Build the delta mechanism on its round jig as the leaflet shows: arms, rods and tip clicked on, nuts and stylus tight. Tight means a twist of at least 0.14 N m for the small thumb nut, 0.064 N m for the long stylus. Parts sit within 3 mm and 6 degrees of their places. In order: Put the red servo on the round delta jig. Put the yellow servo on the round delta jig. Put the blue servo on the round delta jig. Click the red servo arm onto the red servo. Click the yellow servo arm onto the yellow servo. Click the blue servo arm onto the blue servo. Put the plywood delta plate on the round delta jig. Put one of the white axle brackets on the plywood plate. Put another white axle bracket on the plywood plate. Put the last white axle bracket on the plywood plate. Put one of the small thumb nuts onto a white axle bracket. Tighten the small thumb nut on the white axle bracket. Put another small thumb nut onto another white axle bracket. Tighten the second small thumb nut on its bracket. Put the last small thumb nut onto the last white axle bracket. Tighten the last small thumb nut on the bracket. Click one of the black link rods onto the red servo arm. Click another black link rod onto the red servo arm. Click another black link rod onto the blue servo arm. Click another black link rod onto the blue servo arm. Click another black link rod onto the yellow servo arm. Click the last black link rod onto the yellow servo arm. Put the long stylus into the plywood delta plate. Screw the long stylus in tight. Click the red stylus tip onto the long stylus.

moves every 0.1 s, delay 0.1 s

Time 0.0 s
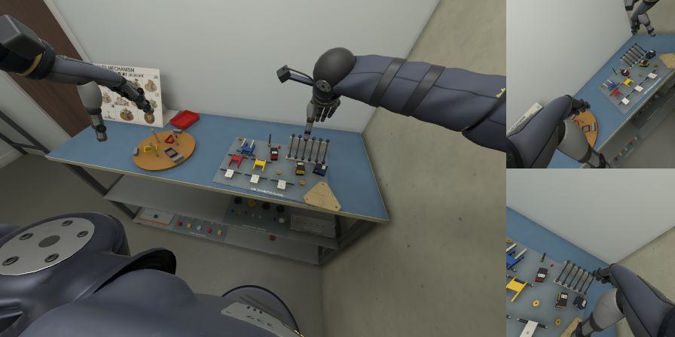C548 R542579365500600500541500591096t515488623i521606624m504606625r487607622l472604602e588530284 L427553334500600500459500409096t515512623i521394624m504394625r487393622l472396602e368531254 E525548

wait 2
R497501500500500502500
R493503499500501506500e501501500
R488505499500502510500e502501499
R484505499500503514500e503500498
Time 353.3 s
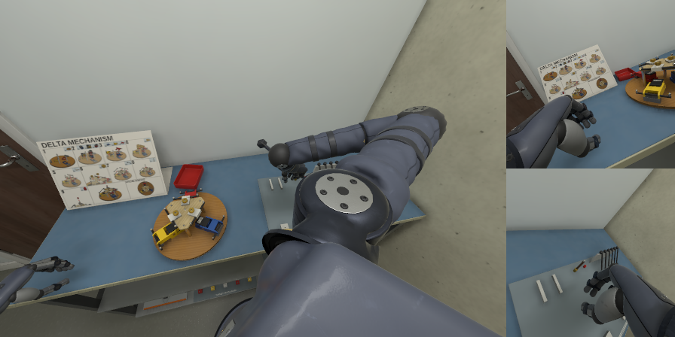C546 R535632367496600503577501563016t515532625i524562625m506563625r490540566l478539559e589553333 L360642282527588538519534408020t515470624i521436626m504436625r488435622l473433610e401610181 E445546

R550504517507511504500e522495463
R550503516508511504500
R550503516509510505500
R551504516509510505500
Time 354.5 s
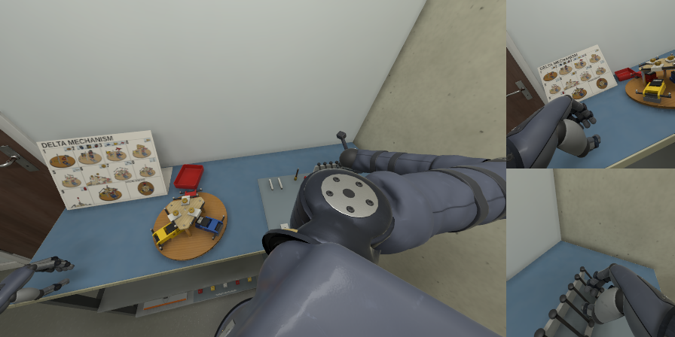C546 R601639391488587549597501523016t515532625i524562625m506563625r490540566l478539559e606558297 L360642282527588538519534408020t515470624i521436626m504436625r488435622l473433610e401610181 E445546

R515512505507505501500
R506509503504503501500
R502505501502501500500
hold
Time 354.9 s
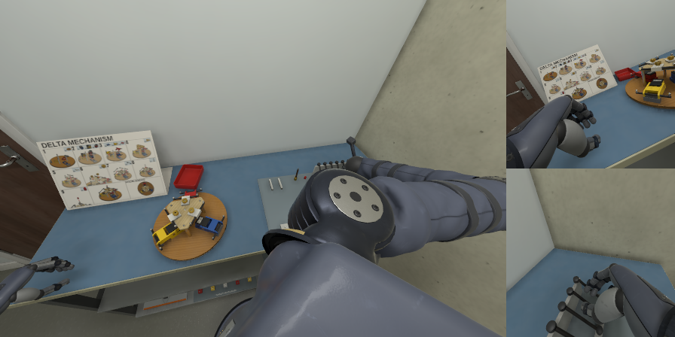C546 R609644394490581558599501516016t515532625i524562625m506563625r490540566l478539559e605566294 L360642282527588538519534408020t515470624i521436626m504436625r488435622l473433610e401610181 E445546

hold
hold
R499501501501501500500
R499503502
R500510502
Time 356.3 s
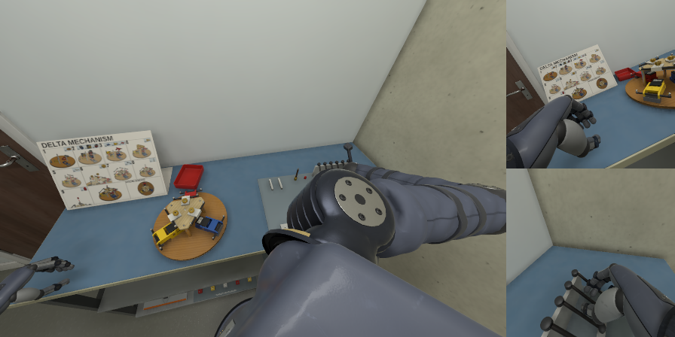C546 R609651394491580560599501515016t515532625i524562625m506563625r490540566l478539559e604572295 L361642282527588538519534408020t515470624i521436626m504436625r488435622l473433610e401610181 E445546

Rt500506500i500496500m500494500
Rt500506500i500495500m500494500
Rt500506500m500494500
Rt500501499i500495500m500499499
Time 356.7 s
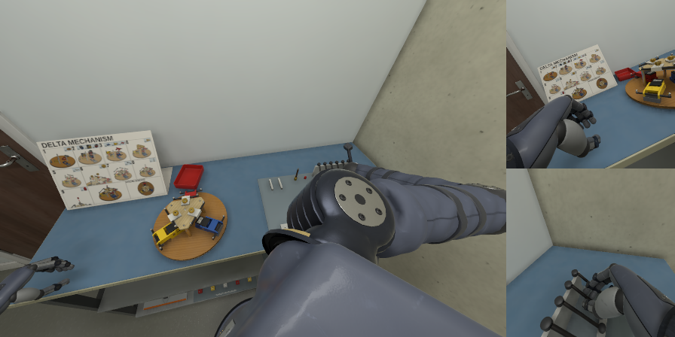C546 R609651394491580560599501515004t515538625i524557625m506556626r490540566l478539559e604572295 L361642282527588538519534408020t515470624i521436626m504436625r488435622l473433610e401610181 E445546

Rt500506498i499499499m500497498
Rt501510496i499497498m500495497r500500498l501500499
Rt501515495i499497498m500494497r500500497l501500497
Rt501513496
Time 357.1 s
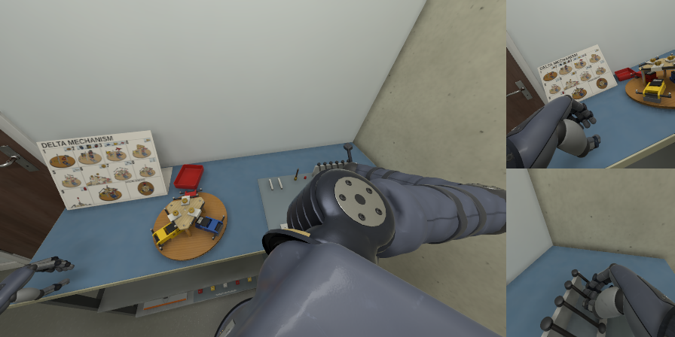C546 R609651394491580560599501515002t515539625i524556625m507556626r490540565l479539559e604572295 L361642282527588538519534408020t515470624i521436626m504436625r488435622l473433610e401610181 E445546

Rr500500497
Ri499495498r500500497l501500498
R500500500l501501498
Rr500500497l500501498
hold
Rm499495498r500500498l501499499
hold
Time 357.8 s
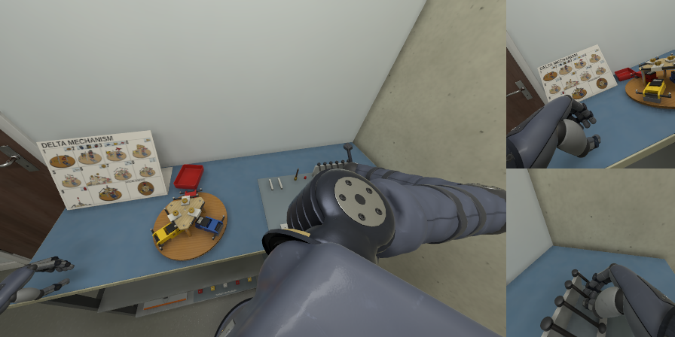C546 R609651394491580560599501515002t515539625i524556625m507556626r490540559l479540554e604572295 L361642282527588538519534408020t515470624i521436626m504436625r488435622l473433610e401610181 E445546

hold
Ri499495499
Rl501499501
Rm500495498
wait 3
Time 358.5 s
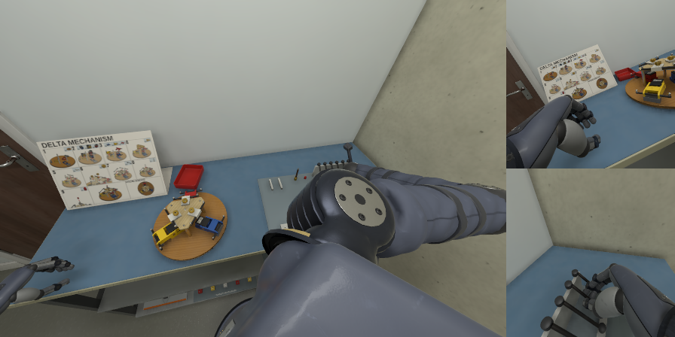C546 R609651394491580560599501515002t515539625i524556626m507556626r491540559l480538554e604572295 L361642282527588538519534408020t515470624i521436626m504436625r488435622l473433610e401610181 E445546

hold
R500494500
R499487500500499499500
R495480499498495499500
R489476498496490499500
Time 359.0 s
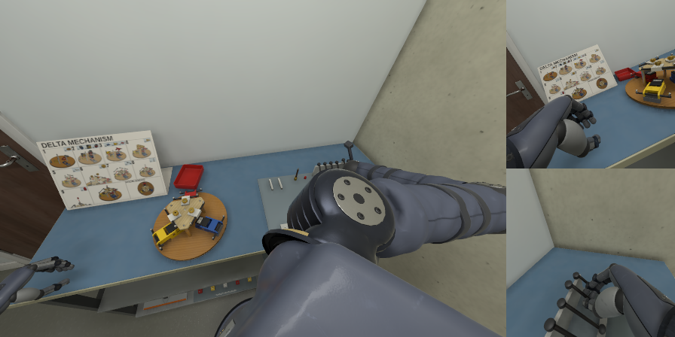C546 R608647394490580559599500516002t515539625i524556626m507556626r491540559l480538554e604570295 L360642282527589538519534408020t515470624i521436626m504436625r488435622l473433610e401610181 E445546

R479478496495486499500
R470484495494483498500e502470503
R465490495494482498500
R463493495495482498500
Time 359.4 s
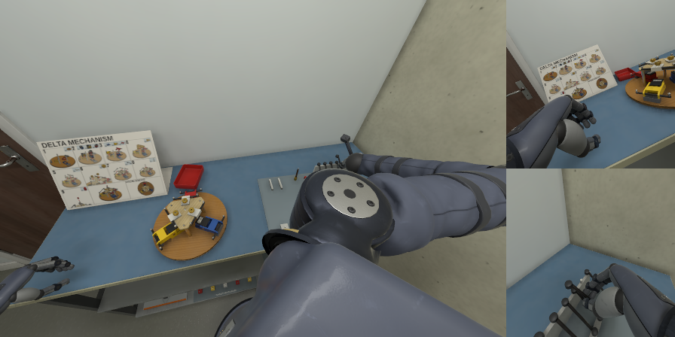C546 R598639392481585549593500537002t515540625i524556626m507556626r491540559l480538554e606558295 L361642282527588538519534408020t515470624i521436626m504436625r488435622l473433610e401610181 E445546

R463495494495482498500
R463497494495482497500
R462498494496482497500
R462498494497482497500
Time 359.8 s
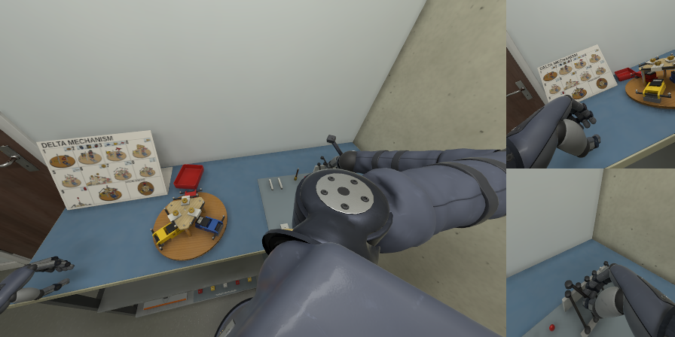C546 R581637389473589536580500561002t515540625i524556626m507556626r491540559l480538554e606550298 L361642282527588538519534408020t515470624i521436626m504436625r488435622l473433610e401610181 E445546

R462499494497482497500
R462499494497481497500
R461499493497481498500
R461499493498482498500
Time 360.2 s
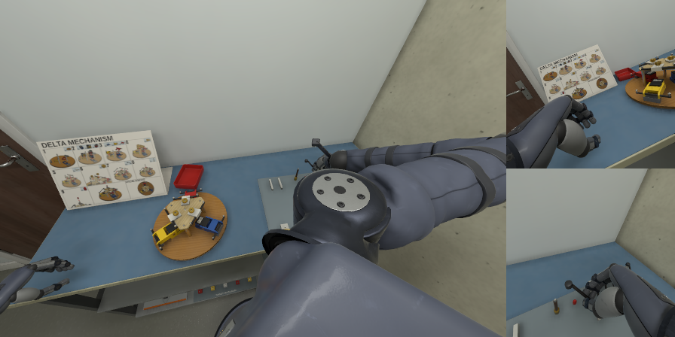C546 R564637386469592524560500580002t515540625i524556626m507556626r491540559l480538554e604546302 L361642282527588538519534408020t515470624i521436626m504436625r488435622l473433610e401610181 E445546

R460498494499482497500
R461498494499481497500
R461499493498481498500
R460499493499481498500
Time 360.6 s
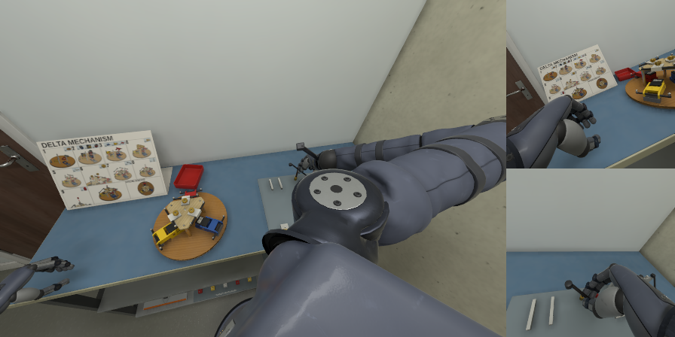C546 R547636383467594513535500594002t515540625i524556626m507556626r491540559l480538554e602543309 L361642282527588538519534408020t515470624i521436626m504436625r488435622l473433610e401610181 E445546

R460499493500482499500
R460498494500482499500
R460499493499481499500
R460499493500481499500
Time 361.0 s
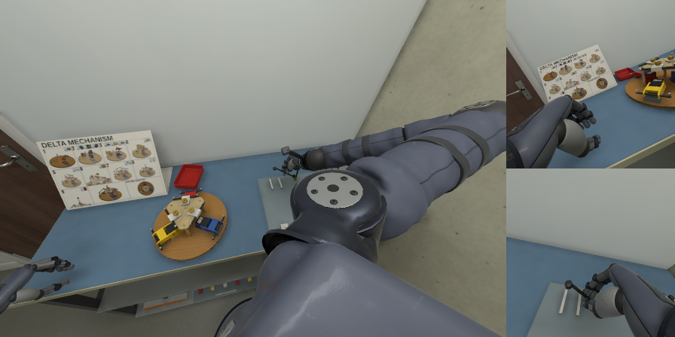C546 R530636379468595503508500600002t515540625i524556626m507556626r491540559l480538554e598542317 L360642282527588538519534408020t515470624i521436626m504436625r488435622l473433610e401610181 E445546

R460499493500481500500
R460499493500481500500
R460499493500482500500
R460498494500482501500
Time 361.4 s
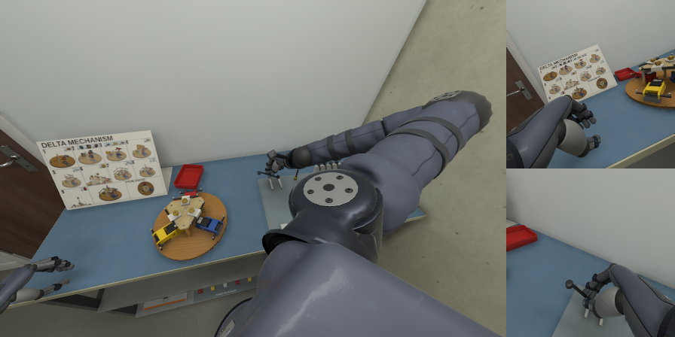C546 R512636376469595493479500598002t515540625i524556626m507556626r491540559l480538554e592542327 L361642282527589538519534408020t515470624i521436626m504436625r488435622l473433610e401610181 E445546

R460498494500481501500
R460499493500481501500
R460499493499481501500
R460499493499482502500
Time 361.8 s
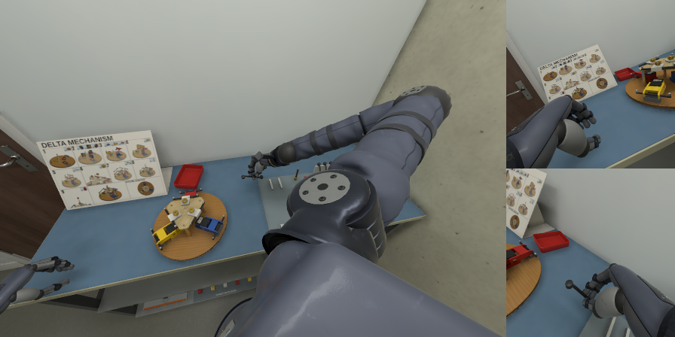C546 R495635372471594484453500588002t515540625i524556626m507556626r491540559l480538554e584543338 L361642282527589538519534408020t515470624i521436626m504436625r488435622l473433610e401610181 E445546

R460499493499482502500
R460498494499482502500
R461499494498481502500
R461499494498481502500
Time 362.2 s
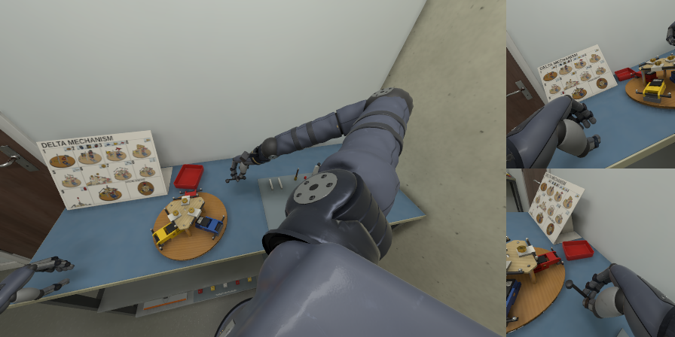C546 R477635369474593475430500572002t515540625i524556626m507556626r491540559l480538554e575548347 L361642282527589538519534408020t515470624i521436626m504436625r488435622l473433610e401610181 E445546

R460499494498482502500
R460498493497482502500
R460498493497481502500
R460499493496481503500
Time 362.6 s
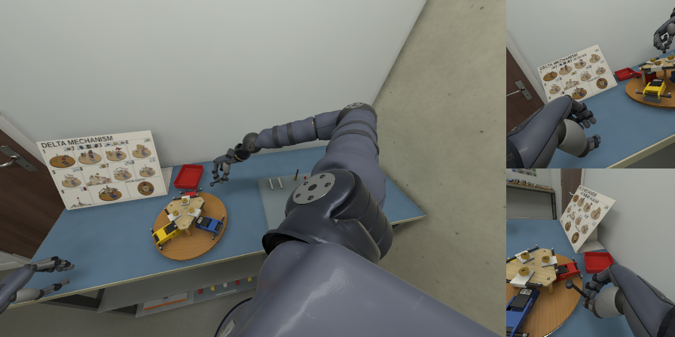C546 R460634366480591464413501550002t515540625i524556626m507556626r491540559l480538554e565559353 L361642282527589538519534408020t515470624i521436626m504436625r488435622l473433610e401610181 E445546

R460499493496482502500
R461499493496482502500
R461499494496482502500e454525508
R461501493495482501500
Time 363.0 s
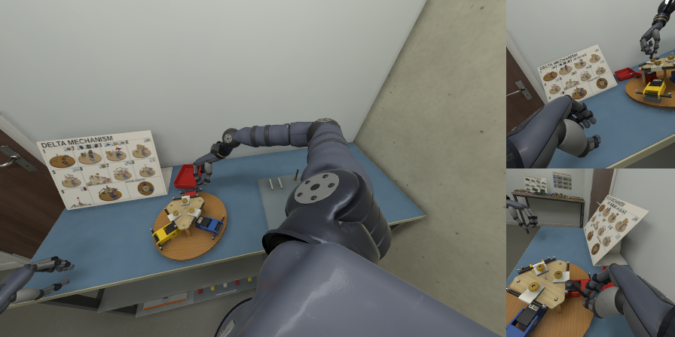C546 R443634362489588454403500524002t515540625i524556626m507556626r491540559l480538554e549573358 L361642282527589538519534408020t515470624i521436626m504436625r488435622l473433610e401610181 E445546

R460501493495482501500
R460503493494483500500
R461506494494483500500
R465508494495484500500
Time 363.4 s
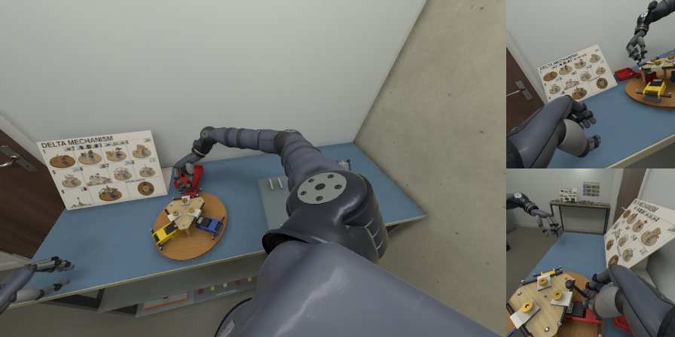C546 R426635359502583445400500497002t515540625i524556626m507556626r491540559l480538554e525583359 L361642282527589538519534408020t515470624i521436626m504436625r488435622l473433610e401610181 E445546

R478505496497490500500
hold
hold
hold
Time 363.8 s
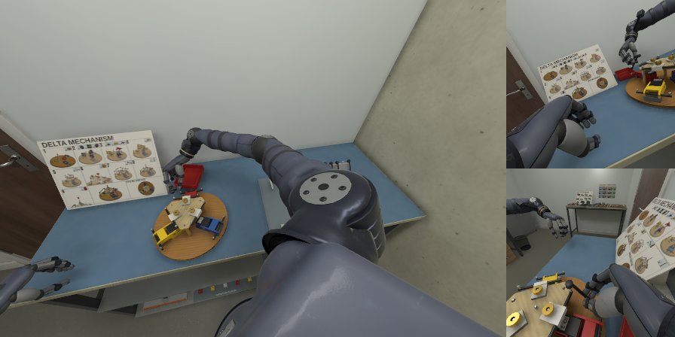C546 R419637358509581442401500485002t515540625i524556626m507556626r491540559l480538554e507586356 L361642282527588538519534408020t515470624i521436626m504436625r488435622l473433610e402610181 E445546

hold
hold
R494508499498496499500
R491514499497493499500
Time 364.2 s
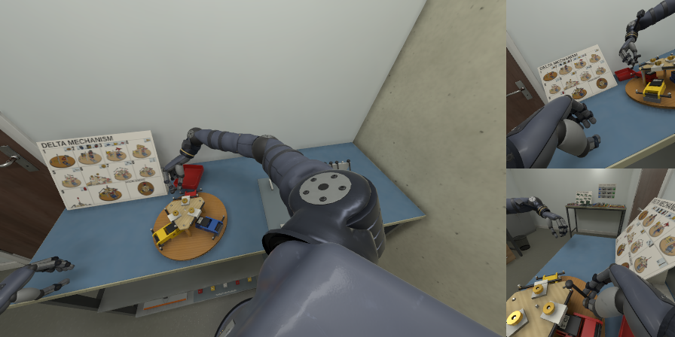C546 R419637358509581442401500484002t515540625i524556626m507556626r491540559l480538554e507586356 L361642282527588538519534408020t515470624i521436626m504436625r488435622l473433610e401610181 E445546

R493511498
hold
hold
hold
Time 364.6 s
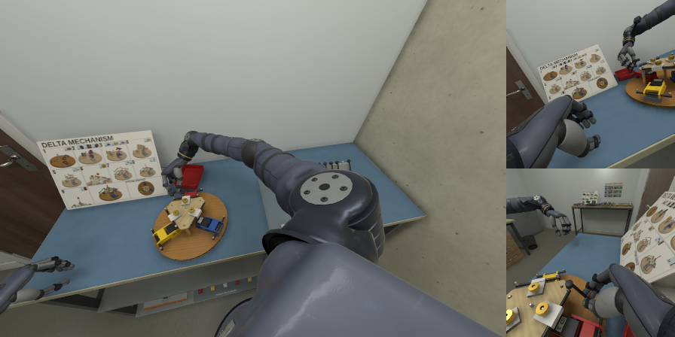C546 R417641357513580441402500479002t515540625i524556626m507556626r491540559l480538554e499587353 L361642282527588538519534408020t515470624i521436626m504436625r488435622l473433610e401610181 E445546

hold
R501501498504498500500
R501502496508497499500
R501504497506498499500
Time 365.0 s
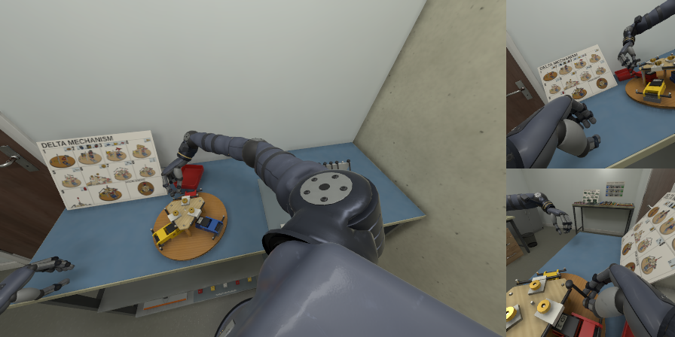C546 R417641357514582445403501477002t515540625i524556626m507556626r491540559l480538554e500587353 L361642282527588538519534408020t515470624i521436626m504436625r488435622l473433610e401610181 E445546

R501506499503500500500
R501507500
hold
R500502500
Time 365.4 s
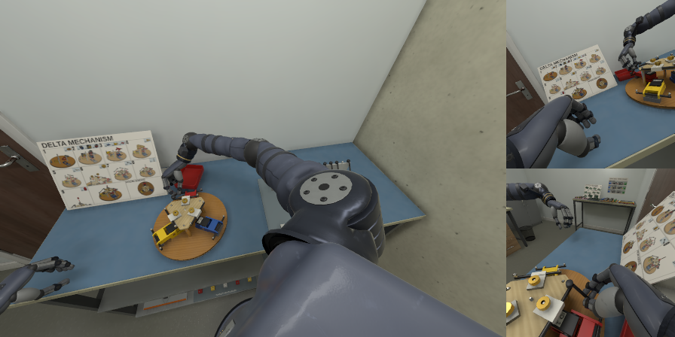C546 R417643356515584448403503477002t515540625i524557626m507556626r491540559l480538554e501587353 L361642282527588538519534408020t515470624i521436626m504436625r488435622l473433610e401610181 E445546

hold
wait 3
Rt500506498i499497499m500497499l500499500
Rt500501500i500499500m500499500l500500501
Rt500499500i500501500m500501500l500501500
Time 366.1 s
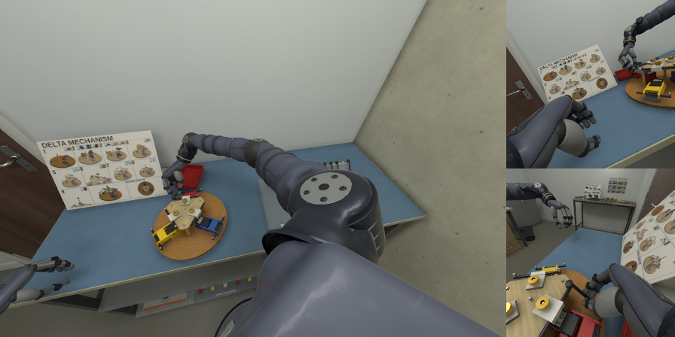C546 R417644357515584448403503477003t515539625i524557626m507557626r491540559l480538554e501587353 L361642282527588538519534408020t515470624i521436626m504436625r488435622l473433610e401610181 E445546

Rt500497500i500503500m500503500l500501500
Rt500496500i500504500m500504500
Rt500494500i500505500m500505500r500500502l500500501
Ri500502500m499502500l500500502
Rm499500499
